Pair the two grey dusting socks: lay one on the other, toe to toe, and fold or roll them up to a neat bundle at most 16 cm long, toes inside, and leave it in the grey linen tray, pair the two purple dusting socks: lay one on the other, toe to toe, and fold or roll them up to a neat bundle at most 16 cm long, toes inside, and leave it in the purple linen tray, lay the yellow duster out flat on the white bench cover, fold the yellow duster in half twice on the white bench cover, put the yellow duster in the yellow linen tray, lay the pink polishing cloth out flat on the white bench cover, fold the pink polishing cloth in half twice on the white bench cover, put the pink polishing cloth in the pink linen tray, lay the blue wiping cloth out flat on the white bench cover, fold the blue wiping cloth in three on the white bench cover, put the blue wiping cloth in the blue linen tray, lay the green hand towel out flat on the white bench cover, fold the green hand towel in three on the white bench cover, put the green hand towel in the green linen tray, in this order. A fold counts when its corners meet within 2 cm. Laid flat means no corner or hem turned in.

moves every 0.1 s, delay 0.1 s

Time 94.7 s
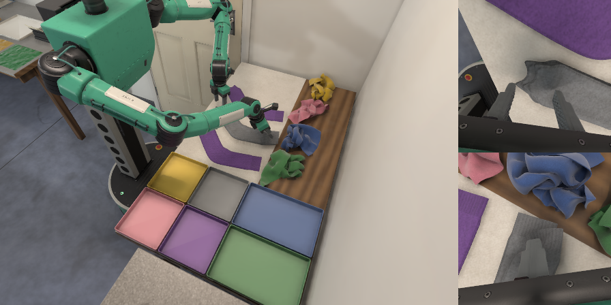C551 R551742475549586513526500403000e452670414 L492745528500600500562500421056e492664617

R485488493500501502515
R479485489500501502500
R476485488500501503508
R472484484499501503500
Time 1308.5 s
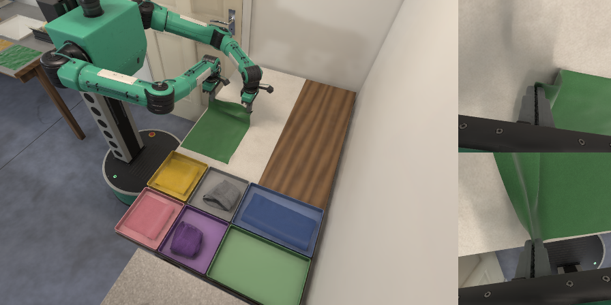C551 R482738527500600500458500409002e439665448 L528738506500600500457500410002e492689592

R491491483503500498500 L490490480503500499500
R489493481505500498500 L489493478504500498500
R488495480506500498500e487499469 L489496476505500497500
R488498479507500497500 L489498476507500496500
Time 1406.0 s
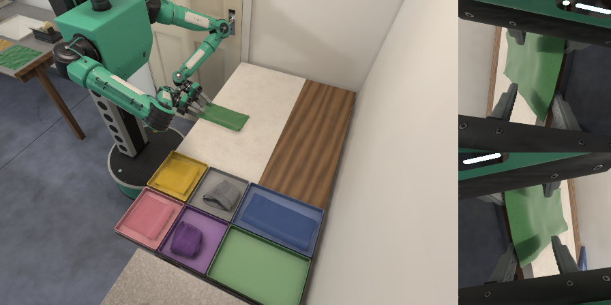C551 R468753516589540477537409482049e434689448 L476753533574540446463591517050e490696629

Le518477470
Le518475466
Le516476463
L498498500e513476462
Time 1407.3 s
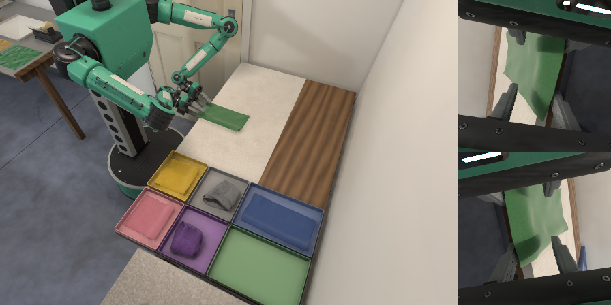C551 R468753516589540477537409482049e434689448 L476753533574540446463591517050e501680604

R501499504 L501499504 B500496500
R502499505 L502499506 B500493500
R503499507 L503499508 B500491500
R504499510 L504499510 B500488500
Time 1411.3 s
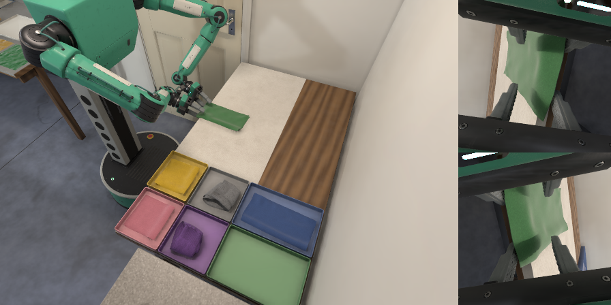C551 R468753516589540477537409482049e424680451 L476753533574540445463591517050e486666605

hold
R498493499 L499495503e499498507
R498488499e498501492 L500491505e498497514
R498487500e496503490 L500489504500499499500e497496516
R498490500e495504492 L500490501e497497513
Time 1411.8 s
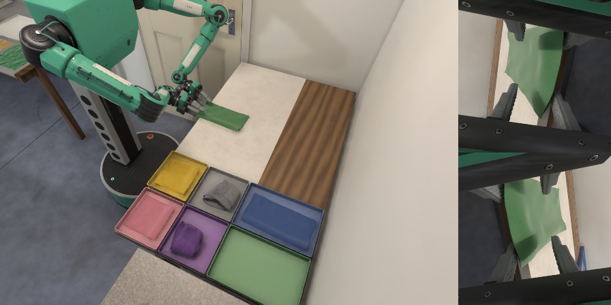C551 R468751516589540477537409482049e424680450 L476752534574540446463591517050e486665607

Re497502496 L499493500e498498508
R499498499
hold
hold
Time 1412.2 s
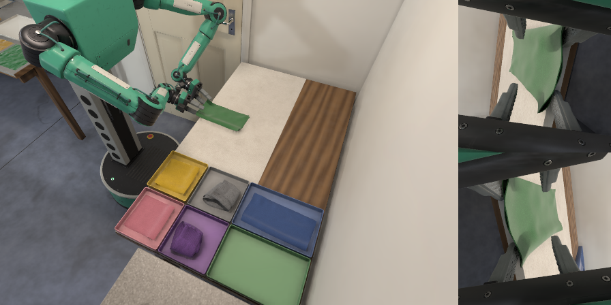C551 R468748516589540477537409482049e423681448 L477749534574540446463591517050e485664611

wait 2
R498499499
R498499498
R499499498
hold
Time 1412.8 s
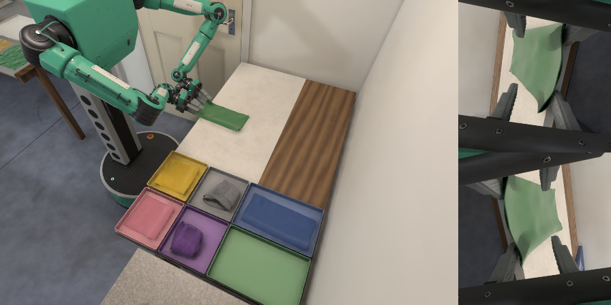C551 R468748516589540477537409482049e423681448 L477749535574540446463591517050e485665611

hold
hold
R498501500500500499490e497504499 L499501499500500500489e498502503
R497503501500500499479e494509499 L499503498500500500478e496505506
R497505502e492512498 L497504499e495507507
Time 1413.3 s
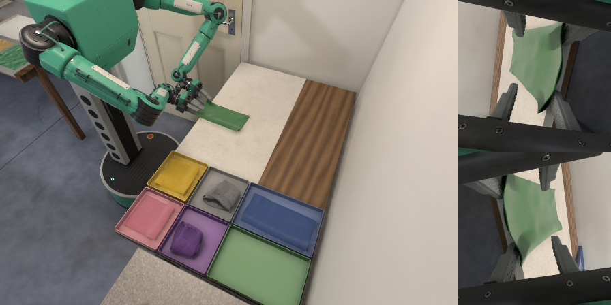C551 R468749516589540477537409482041e422682447 L477749534574540446463591517050e485665611

R497505502500500500490e492511498 L496504500500500500489e495507507
R497505501e491511498 L496504501e494507508
R497504501500499500492e492510497 L496504501500500500492e494507508
R497504501 L496504501e494507507
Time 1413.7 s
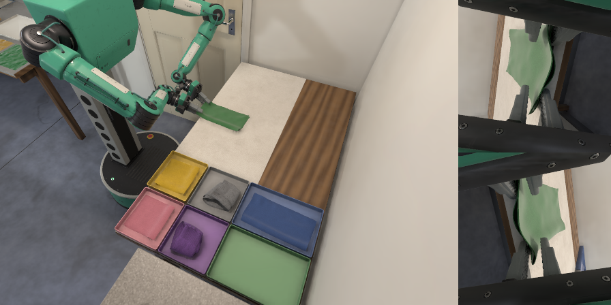C551 R467751517589540477537409482010e418688446 L476752534574540446463591517010e482669615

R497504500500500500497 L497504501500500500497e494506507
R497503500 L498503501e494505508
R497502500 L498502501e495505508
R498501500 Le497503505
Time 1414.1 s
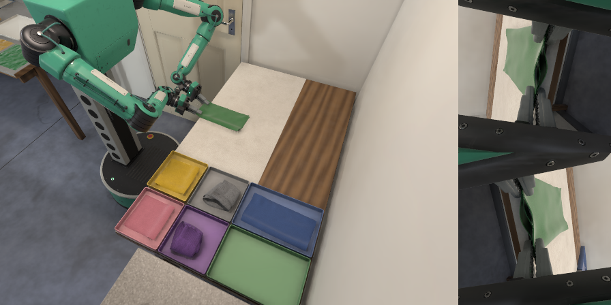C551 R466753517589540477537409483005e417689447 L475753535574540446463591517005e480671617

hold
hold
R499499500500500500495
hold
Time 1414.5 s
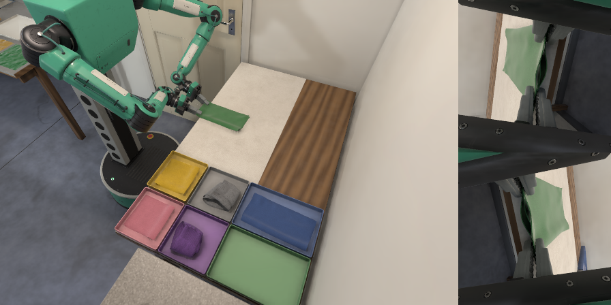C551 R466754517589540477537409483005e417689447 L475754535574540446463591517005e479672619

hold
hold
hold
R498500500
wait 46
R500494499501500502500 L500493499501500501500e498497509
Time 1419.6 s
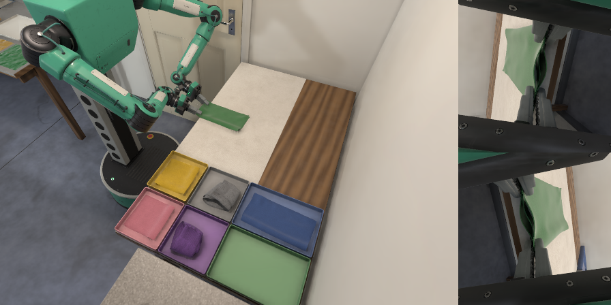C551 R466753517589540477536409483003e417689447 L475754535574540446463591517005e479672619

R501488499501500503500 L501487498502500503500e495494518
R503482498502500504500 L502482498502500504495e494490523
R503479498502500504500 L503478497502500505500e494488522
R505476497503500505500 L505475497503500505500e495486522
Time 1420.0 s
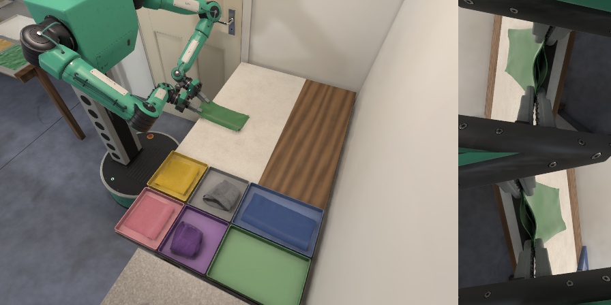C551 R467747516586545478542411480003e419685443 L476747534572546447458589520004e477668627

R507475497503500506500 L507474496503500505500e496485520
R509473495503500506500 L508472494502501505500
R510470493503500506500 L510470493502501506500
R512469493503500506500 L512470492503500507500
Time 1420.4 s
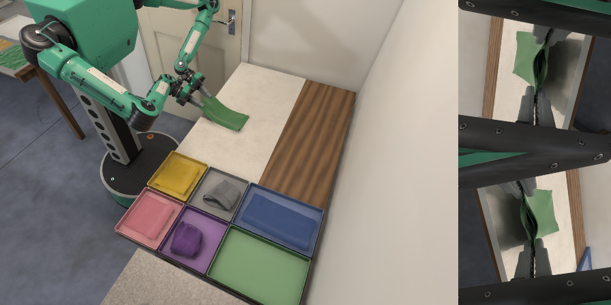C551 R471738515583553480548415477003e421680439 L479737533568552449452585523004e476663633

R514468493503500507500 L514469491504500507500
R516467492503500507500e507475485 L516467491504500507500
R517467490503500506500e506474485 L517466491503500507500
R518466490504500506500e505474485 L519465490503500506500
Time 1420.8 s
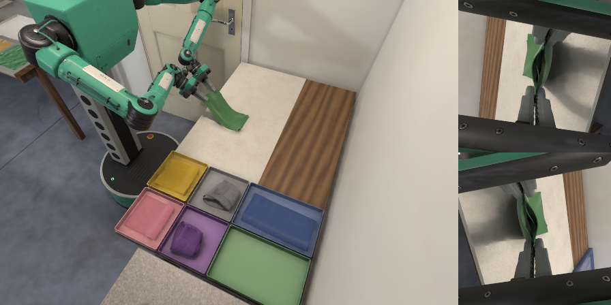C551 R477724512577561482556422474003e423671433 L486724529562562451444578527004e478653635

R519466489503500506500 L520466489503500506500
R521465489503500506500 L521466488503500506500e508469495
R522464489503500506500 L522466488503500506500
R523464488502500505500 L523466489503500505500
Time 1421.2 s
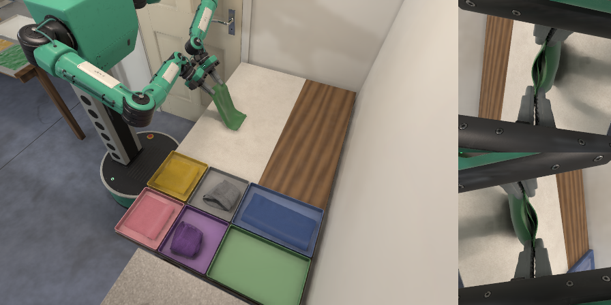C551 R486710508571569485563428470003e425660427 L495710525556569454437572530004e481640635

R523465487501500503500 L524466488
R523467487501500501500 L523466487501500502500
R522468487501500501500 L521467486
R521469486501500501500e501490497 L520467485501500501500e506479489
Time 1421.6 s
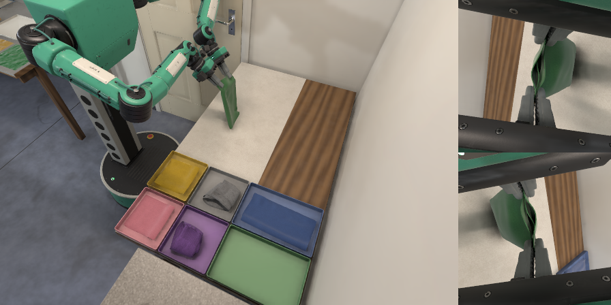C551 R496696502568572487566432469003e426651423 L505697520553572456434568532004e483630633

R519470485501500501500e501480493 L518469485e506479487
R516471484 L516470484
R514470483500500499500 L513472484499499499500
R512473485 L511473484
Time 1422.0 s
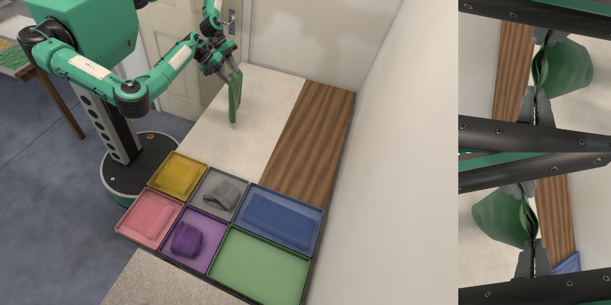C551 R505683495567573487567433468003e426641420 L514683513553573456433568532004e486620627

R510476485499500498500 L509475486499500499500
R508478486 L508478487
R506480487 L507481489500500498500
R505483489500500499500 L506483490
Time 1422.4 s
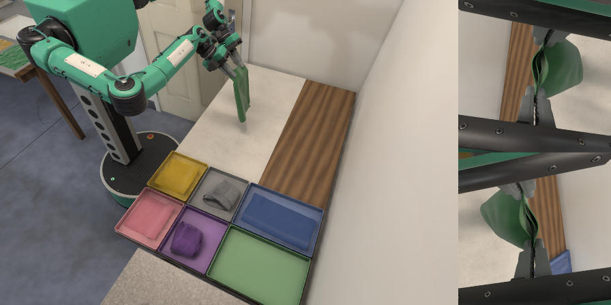C551 R509674490569572487566431469003e425637417 L517675508553572455434568531004e487617624

R504486491 L504485492
R501491495 L502491495
hold
hold
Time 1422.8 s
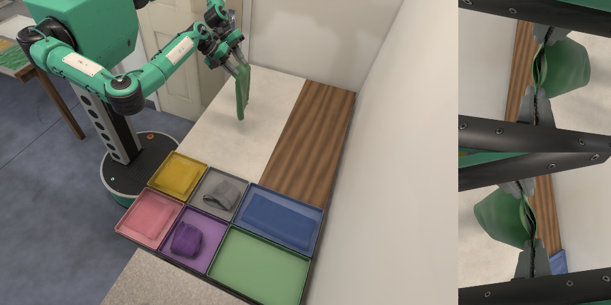C551 R511670487569571487565431469003e424635416 L520670505554571456435569531004e487615621

hold
hold
hold
hold
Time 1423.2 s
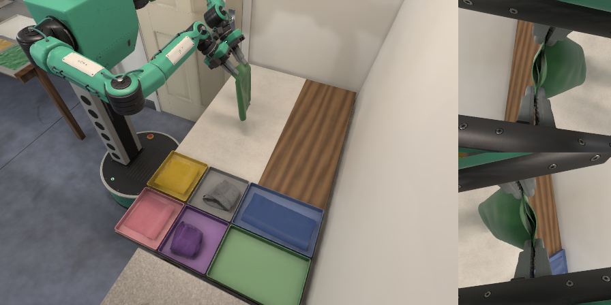C551 R511670488569571487565431469003e424635416 L520670505555571456435569531004e488615621

hold
hold
hold
hold
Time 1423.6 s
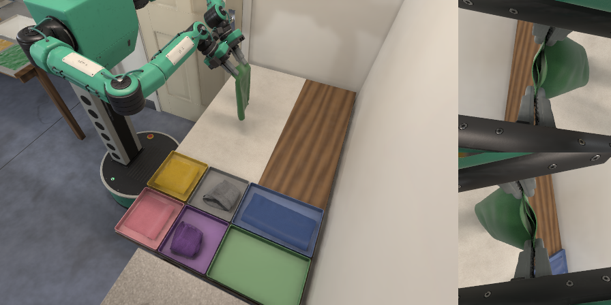C551 R511670488569571487565431469003e424635416 L519670505555571456435569531004e488615621

hold
hold
hold
hold
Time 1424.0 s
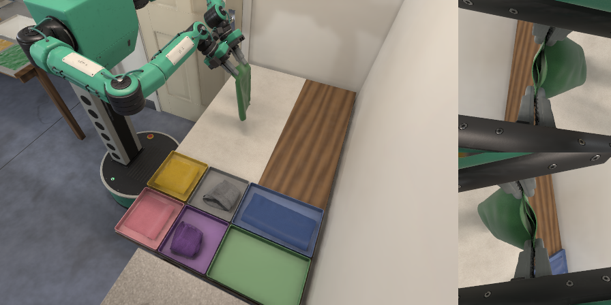C551 R511670488569571487565431469003e424635416 L519670505555571456435569531004e488615621

hold
hold
hold
hold
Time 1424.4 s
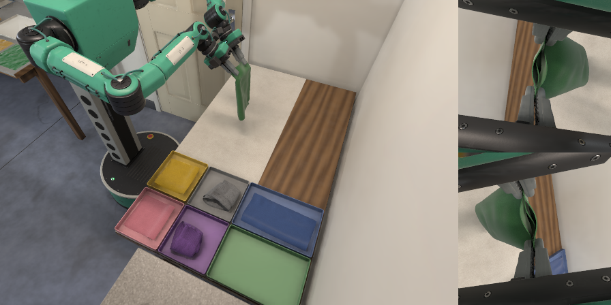C551 R511670488569571487565431469003e424635416 L519670505555571456435569531004e488615621

hold
hold
hold
hold
B501496500
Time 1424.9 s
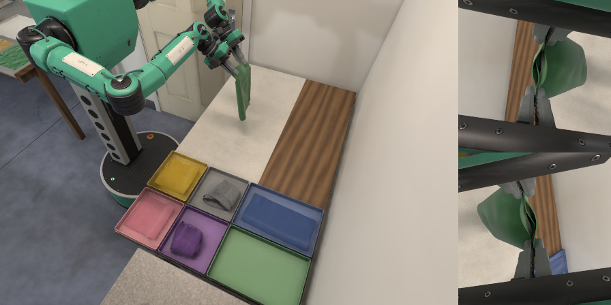C551 R511670488569571487565431469003e424635416 L519670505555571456435569531004e488615621

B504488500
L498498498500500500500 B507479500
R498499495500500500500 B509471500
B511463500
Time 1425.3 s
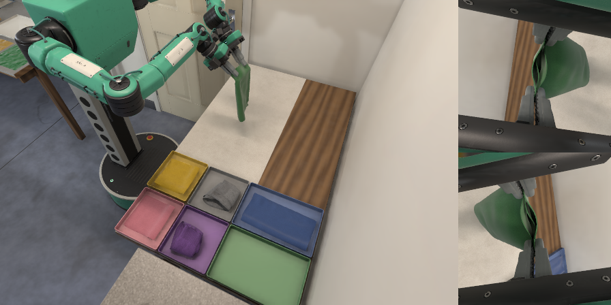C551 R510670484569571486565431469003e423635411 L519670501554571455435569531004e487615616

L498499499 B514456500
B516449500
B518444500
B520438500
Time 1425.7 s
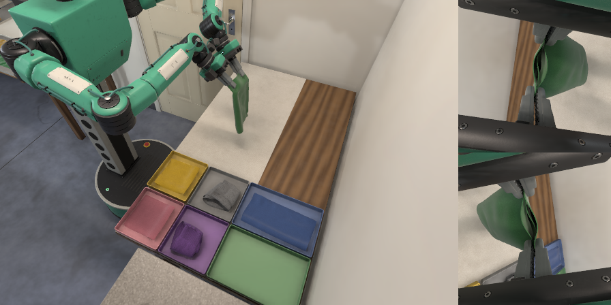C551 R507670465569571486565431469003e420635393 L516670482554571455435569531004e484615598

B521435500
B521432500
B522431500
B522429500
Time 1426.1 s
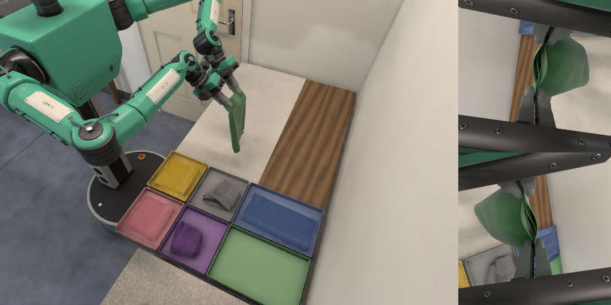C551 R503670433569571486565431469003e415635358 L511670451554571456435569531004e479615563

B522430500
B521433500
B521436500
B519440500
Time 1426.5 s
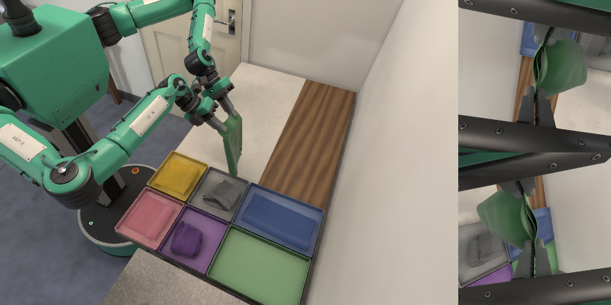C551 R498670406569571486565431469003e412635335 L507670424555571456435569531004e475615541

B518444500
B516450500
B513458500
B511464500
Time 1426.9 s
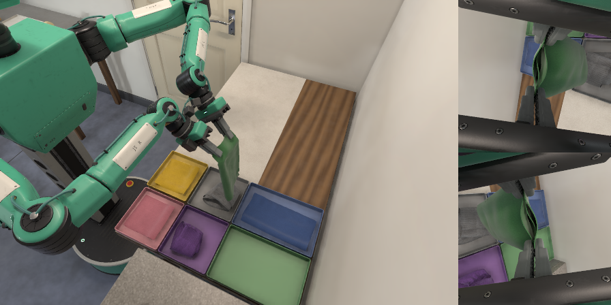C551 R495670382569571487565431469003e408635311 L503670400555571456435569531004e471615516

L499499502 B509472500
B506481500
B503490500
hold
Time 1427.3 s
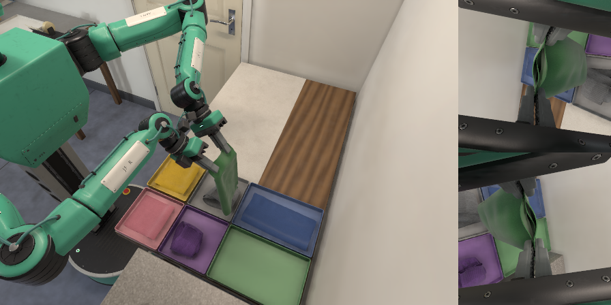C551 R493670369569571487565431469003e406635298 L501670387555571456435569531004e469615504

hold
hold
hold
hold
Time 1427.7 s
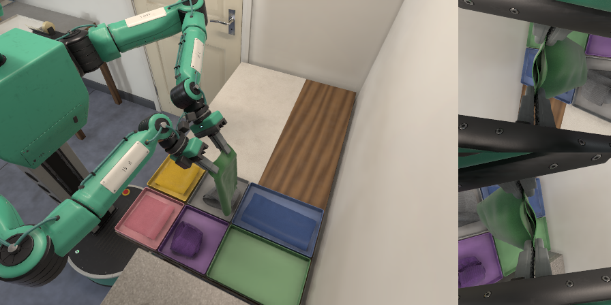C551 R493670369569571486565431469003e406635297 L501670387555571455435569531004e469615503

hold
hold
hold
hold
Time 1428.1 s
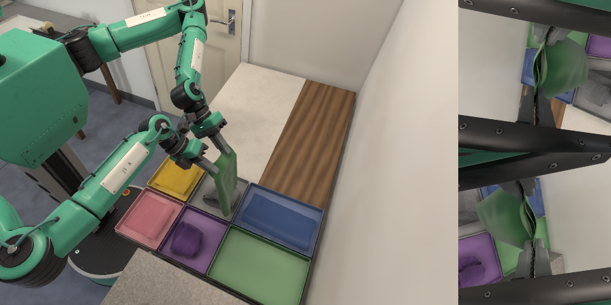C551 R493670369569571486565431469003e406635297 L501670386554571456435569531004e469615503

hold
hold
hold
hold
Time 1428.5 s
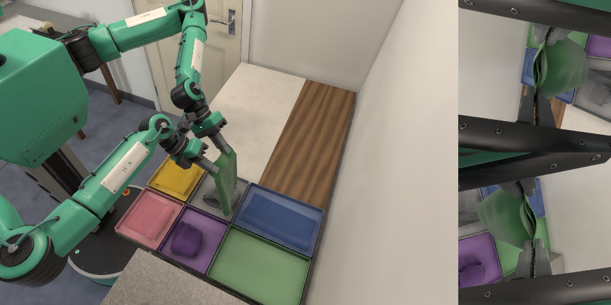C551 R493670369569571486565431469003e406635297 L501670387554571455435569531004e469615503

hold
R500499497 L500499497
R502499493 L502499493
R504499489 L504500489
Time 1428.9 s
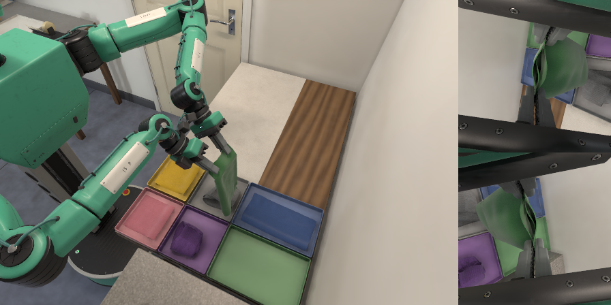C551 R493670369569571486565431469003e406635297 L502670386555571455435569531004e469615502

R506499485500500499500 L505500485500500499500
R508499482 L507499481
R511500478499500498500 L510499478499500498500
R513500474 L513499475
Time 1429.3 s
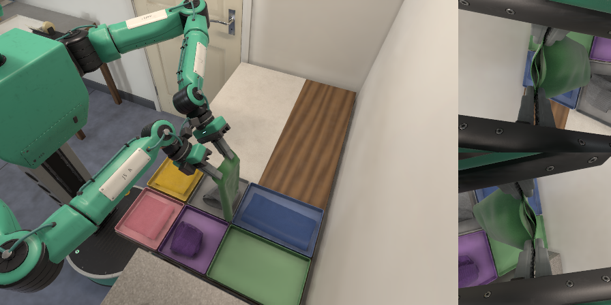C551 R497670362570570486564430469003e403635294 L505671379555571455435570531004e472615494

R515500471 L514499473499500498500
R517500469500500498500 L516499470e507498469
R519502468e494500492 L518499468499500498500
R520503467499500498500 L520500466499500498500
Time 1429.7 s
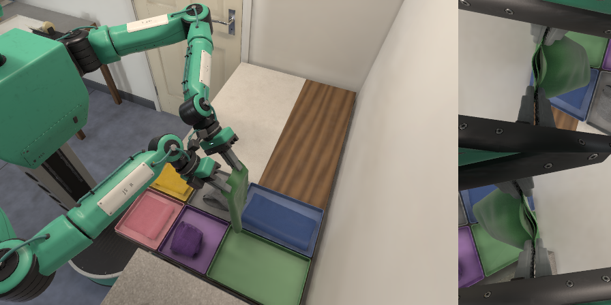C551 R503671352571569486563429470003e401636291 L511671370556569455437571530004e475615486

R522502466499500498500 L521502465499500498500
R524505465499500497500 L523504465499500498500
R525506465 L525505464499500498500
R526507466499500497500 L526507466499500498500e502509461
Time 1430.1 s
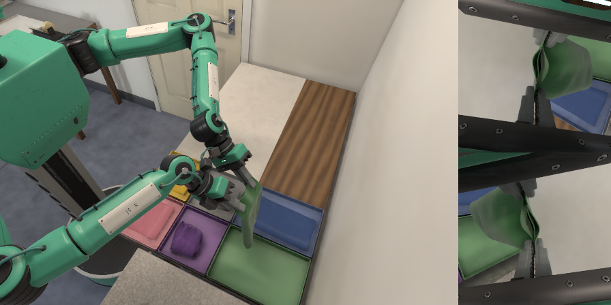C551 R514673336573566485561426471003e399637288 L522672353558567454439573529004e477618467

R526506468 L527507467498500497500e500509462
R527507469499500498500 L528507469498500497500
R528509471499500498500 L529508471499500497500
R528510472499500497500 L530508473
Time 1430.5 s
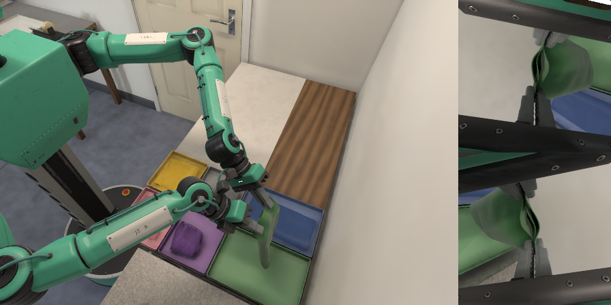C551 R525676324574565484559425472003e400639290 L533676341560565453441575528004e477621456

R527510474499500497500e512505518 L529510476499500498500
R525510478499500498500 L526510479498500497500
R523510482499500498500 L523511482
R519512487499500498500 L519512486499500498500
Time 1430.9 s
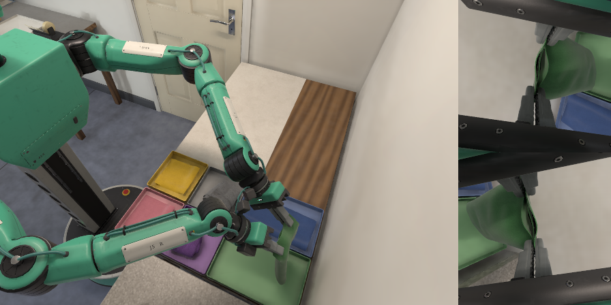C551 R537681312576562484557423473003e405641296 L545680330562562452443577527004e475627441

R516512489499500498500 L516512489499500498500
R512511492499500498500 L512512492
R508510495499500498500 L510511495499500498500
R505508497 L506509497
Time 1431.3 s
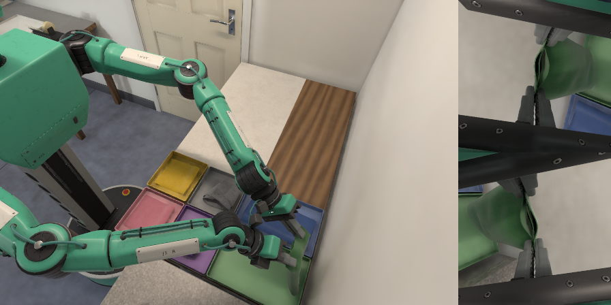C551 R545686307578560483555421473003e409644304 L553686324563561451444579527004e472633431

R503505498499500499500 L503506498
R501501499
hold
hold
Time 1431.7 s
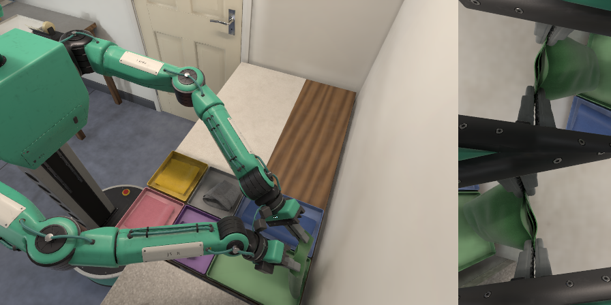C551 R547689305579559483554420474003e411646308 L556689323563560451445580526004e471636428

L498499501
L498499501
hold
hold
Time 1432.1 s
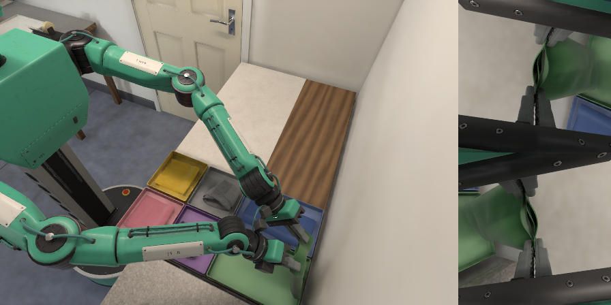C551 R547689305579559482554420474003e411646308 L556689323563560451445580526004e470636427

R497498502 L497498502
R496498502 L496498502
hold
R497498501
